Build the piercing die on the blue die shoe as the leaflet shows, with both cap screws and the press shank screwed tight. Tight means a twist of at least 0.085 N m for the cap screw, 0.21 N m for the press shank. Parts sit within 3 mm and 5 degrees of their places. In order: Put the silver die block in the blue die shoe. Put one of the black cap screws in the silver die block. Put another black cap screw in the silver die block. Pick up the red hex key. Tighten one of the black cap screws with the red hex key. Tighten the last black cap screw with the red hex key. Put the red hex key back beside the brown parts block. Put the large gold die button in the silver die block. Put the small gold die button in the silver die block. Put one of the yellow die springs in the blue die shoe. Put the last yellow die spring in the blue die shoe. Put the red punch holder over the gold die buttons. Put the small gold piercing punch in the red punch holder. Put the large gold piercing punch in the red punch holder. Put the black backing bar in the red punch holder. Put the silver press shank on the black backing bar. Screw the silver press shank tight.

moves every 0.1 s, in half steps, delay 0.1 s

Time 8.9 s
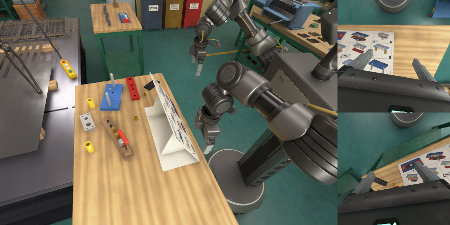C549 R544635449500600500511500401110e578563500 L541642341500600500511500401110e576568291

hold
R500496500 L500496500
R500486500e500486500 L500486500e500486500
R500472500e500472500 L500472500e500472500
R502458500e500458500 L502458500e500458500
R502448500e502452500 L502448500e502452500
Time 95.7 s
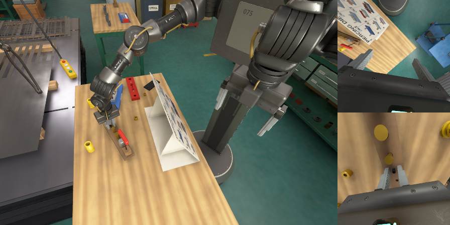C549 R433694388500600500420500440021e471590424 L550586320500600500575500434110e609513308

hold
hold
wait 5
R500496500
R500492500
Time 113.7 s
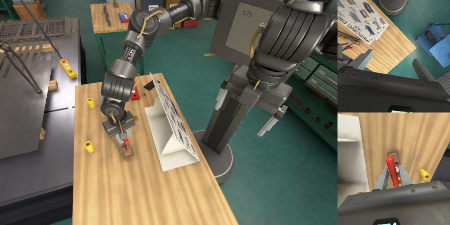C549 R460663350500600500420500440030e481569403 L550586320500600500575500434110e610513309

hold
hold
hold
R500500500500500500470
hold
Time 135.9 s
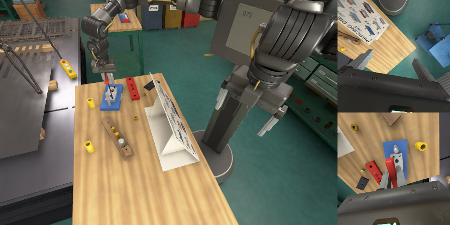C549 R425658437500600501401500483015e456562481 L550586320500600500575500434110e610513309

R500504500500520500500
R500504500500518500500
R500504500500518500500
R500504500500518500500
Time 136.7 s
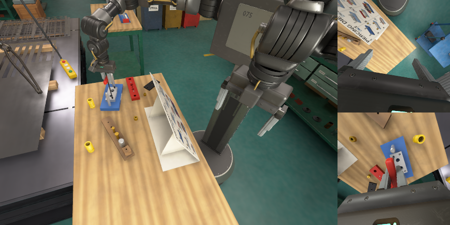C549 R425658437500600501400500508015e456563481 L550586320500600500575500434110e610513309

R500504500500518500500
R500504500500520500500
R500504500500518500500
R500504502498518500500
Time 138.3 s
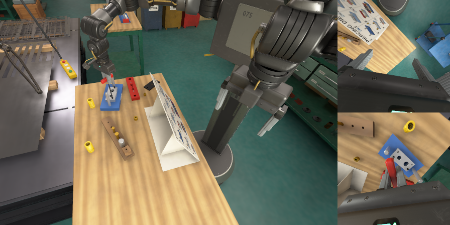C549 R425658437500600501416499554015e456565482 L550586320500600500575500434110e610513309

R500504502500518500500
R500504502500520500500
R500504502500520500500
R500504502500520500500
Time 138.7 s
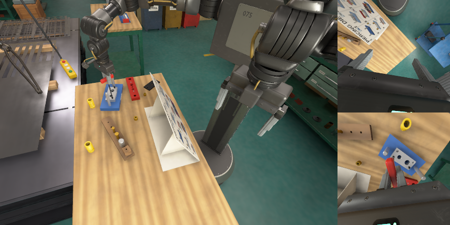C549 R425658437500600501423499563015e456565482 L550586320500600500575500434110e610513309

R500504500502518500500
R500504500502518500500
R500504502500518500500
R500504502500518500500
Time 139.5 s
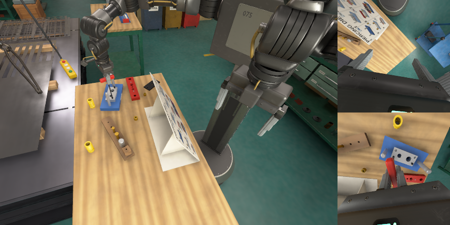C549 R425658437500600501440499580015e456566483 L550586320500600500575500434110e610513309

R500504500502518500500
R500504502500518500500
R500504502500520500500
R500504502500520500500
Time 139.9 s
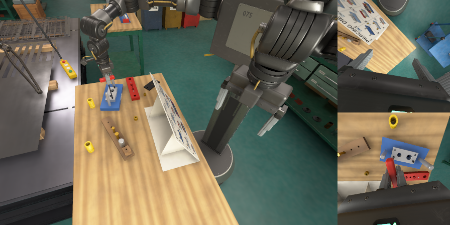C549 R425658437500600501451499587015e456566482 L550586320500600500575500434110e610513309

R500504500502518500500
R500504502500518500500
R500504502500518500500
R500504502500520500500
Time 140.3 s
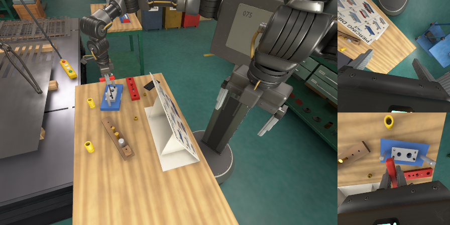C549 R425658437500600501461499592015e456567482 L550586320500600500575500434110e610513309

R500504502500520500500
R500504502500518500500
R502504502500518500500
R498504500502518498500
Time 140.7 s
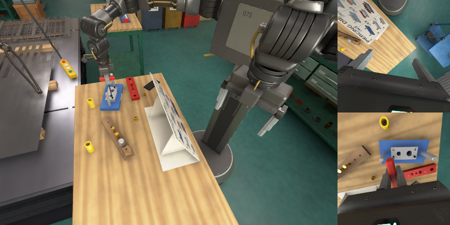C549 R425658437500600501473499596015e456567483 L550586320500600500575500434110e610513309

R498504500502518498500
R498504502500518498500
R504504501500520502500
R500504502500520500500
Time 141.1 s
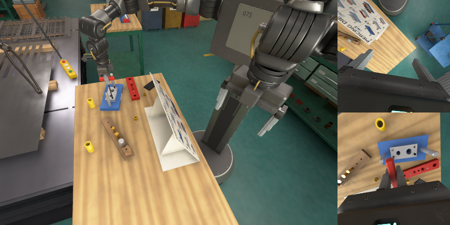C549 R425658437501600501485499599015e456568482 L550586320500600500575500434110e610513309

R500504502500518500500
R498504502500518498500
R500504502500518500500
R502504502500520500500
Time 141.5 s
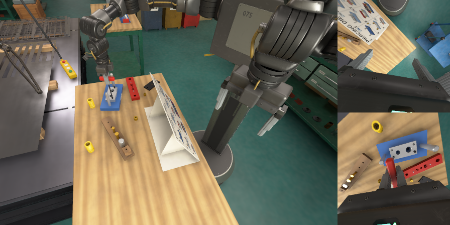C549 R425658437500600501497499600015e456568483 L550586320500600500575500434110e610513309

R502504502500520500500
R502504500502520500500
R498504500502518498500
R502504502500518500500
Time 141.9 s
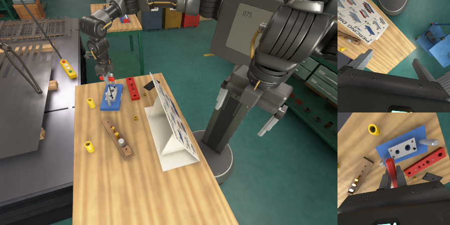C549 R425658437500600501510499599015e456568483 L550586321500600500575500434110e610513309

R502504502500518500500
R502504502500518500500
R500504502500518498500
R500504502500518498500
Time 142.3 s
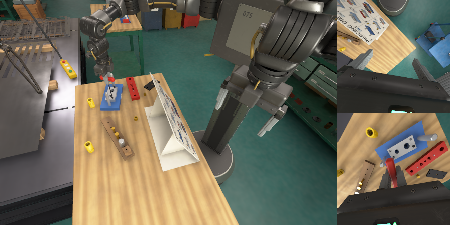C549 R425658437500600501522499598015e456569483 L550586320500600500575500434110e610513309

R500504502500520498500
R502504502500520500500
R502504502500518500500
R502504502500518500500
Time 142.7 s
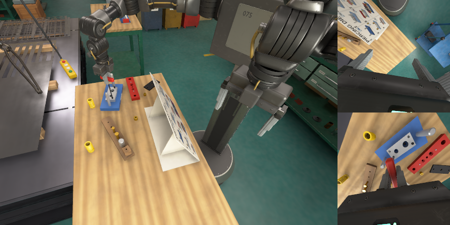C549 R425658437500600501534499594015e456569483 L550586320500600500575500434110e610513309

R500504502500518498500
R500504500502520498500
R500504500502520498500
R502504502500518500500
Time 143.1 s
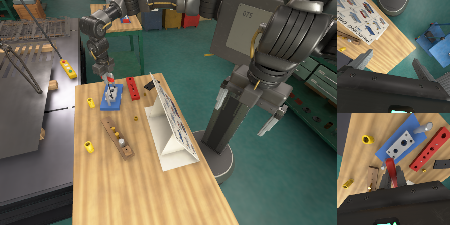C549 R425658437500600501545499590015e456570483 L550586321500600500575500434110e610513309

R502504502500518500500
R502504502500518500500
R500504502500520498500
R500504502500520498500
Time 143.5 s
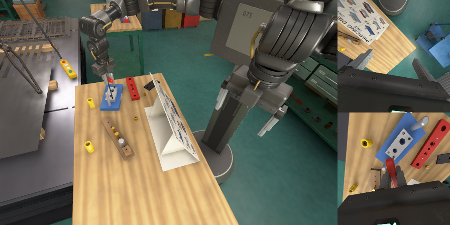C549 R425658437500600501555499584015e456570483 L550586320500600500575500434110e610513309

R500504502500518498500
R500504502500518498500
R500504502500518498500
R502504502500520500500
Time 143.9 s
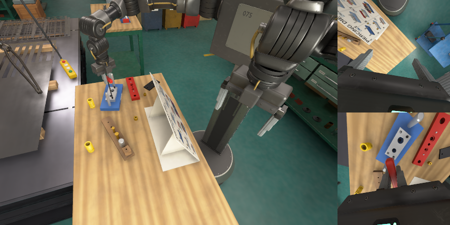C549 R425658437501600501565499576015e457570483 L550586320500600500575500434110e610513309

R502504500502518500500
R502504500502518500500
R500504502500518498500
R500504502500520498500
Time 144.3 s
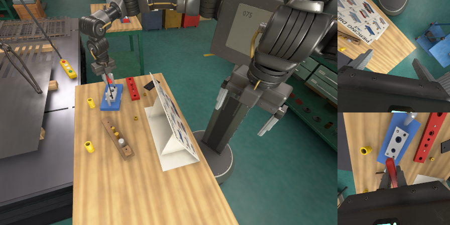C549 R425658437500600501574499568015e456571483 L550586321500600500575500434110e610513309

R500504502500520498500
R502504502500518500500
R502504502500518500500
R502504502500518500500
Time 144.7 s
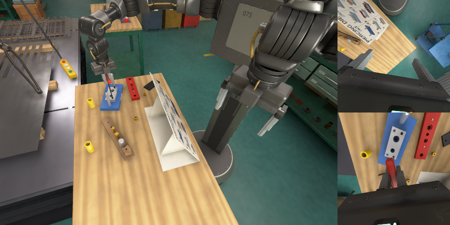C549 R425658437501600501581499558015e457571483 L550586320500600500575500434110e610513309

R500504502500518498500
R500504502500518498500
R500504502500520498500
R502504500502520500500
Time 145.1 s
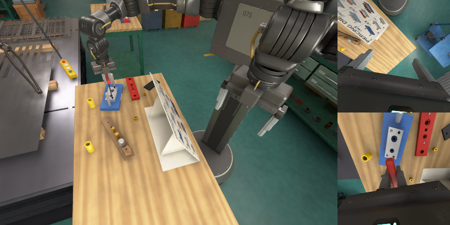C549 R425658437501600500588499548015e457572484 L550586320500600500575500434110e610513309

R502504500502518500500
R502504502500518500500
R500504502500518498500
R500504502500518498500
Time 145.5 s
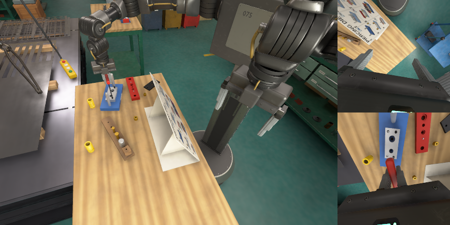C549 R425658437500600501593499537015e457572483 L550586320500600500575500434110e610513309

R500504502500518498500
R502504502500520500500
R502504502500516500500
hold
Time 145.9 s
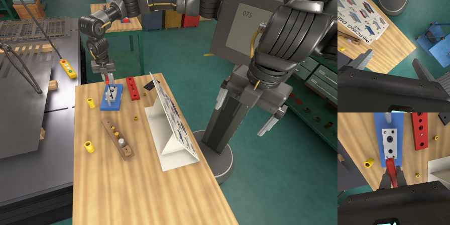C549 R425658437501600500597499525015e457572484 L550586320500600500575500434110e610513309

hold
R500500500500500500500
R500498500
R500494500
R500492500
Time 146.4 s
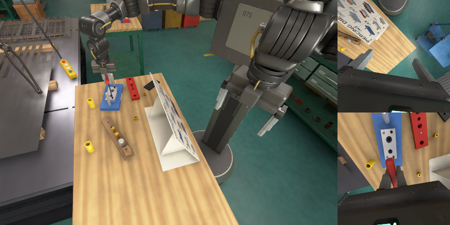C549 R425658437500600500598500522015e457572484 L550586320500600500575500434110e610513309

R500492500
R502494500
hold
hold
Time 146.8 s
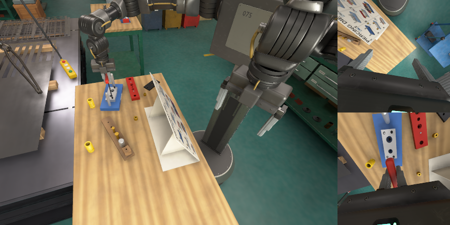C549 R425657437500600500598500522015e457572484 L550586320500600500575500434110e610513309

R500500500500496500500e500492502
R500500500500468500500e498476498
R500500500500432500500e497462494
R500498500500408500500
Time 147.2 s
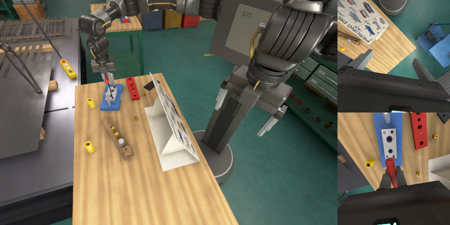C549 R425657437500600500596500528015e457570484 L550586320500600500575500434110e610513309

R502498500500402500500
R502500502500404500500e500486500
R500498500500402500500
R500500500500402500500
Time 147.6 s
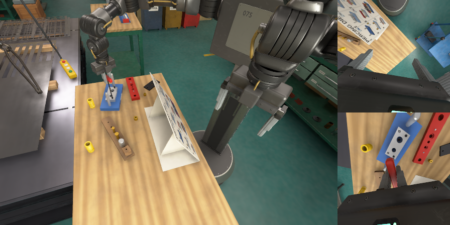C549 R425657437500600500562500579015e456566483 L550586320500600500575500434110e610513309

R500498500500404500500
R500498500500404500500
R500498500500402500500
R500500500500402500500
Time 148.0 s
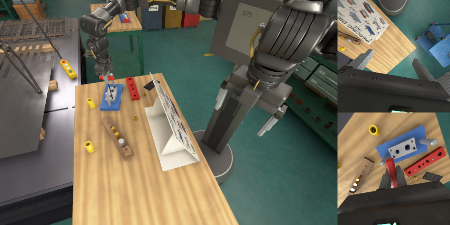C549 R425656437500600501501499600015e456564483 L550586320500600500575500434110e610513309

R500500502500402500500e498486498
R500500500500402500500
R500498500500400500500
R502498500500402500500
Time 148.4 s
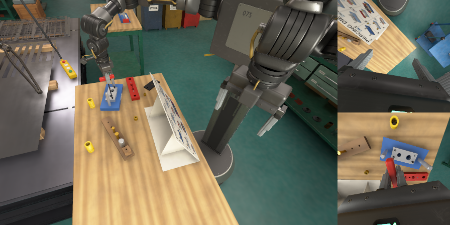C549 R425657437500600501440499580015e456562482 L550586320500600500575500434110e610513309

R502498500500408500500
R502500500500434500500
R500500500
hold
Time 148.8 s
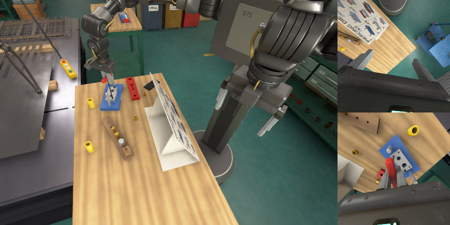C549 R425657437499600500406499533015e456560482 L550586320500600500575500434110e610513309

R500498500500500500500
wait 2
R500500500
R500502500
R500504500
R500506500
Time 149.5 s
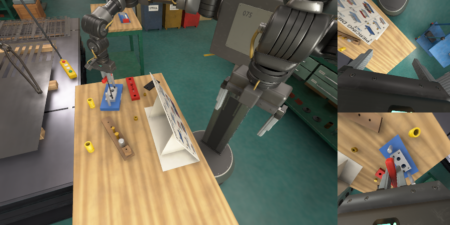C549 R425657437500600500405499530015e456560482 L550586320500600500575500434110e610513309

R500506500
hold
R502504502
R500504500
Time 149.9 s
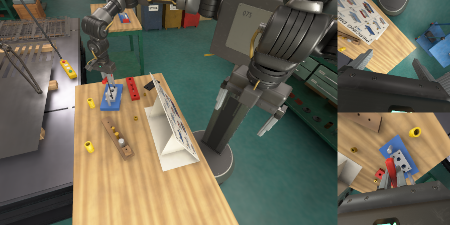C549 R425658437500600500405500530015e456561481 L550586320500600500575500434110e610513309

R500506500
R500504500
R500504500
R500506500
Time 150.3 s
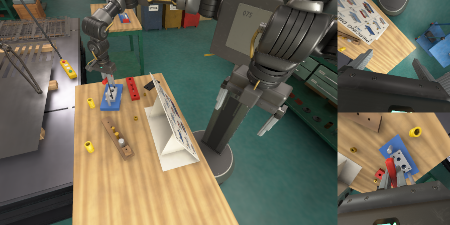C549 R425659437500600501405499530015e456561481 L550586320500600500575500434110e610513309

hold
R500504500
hold
hold
R500506500
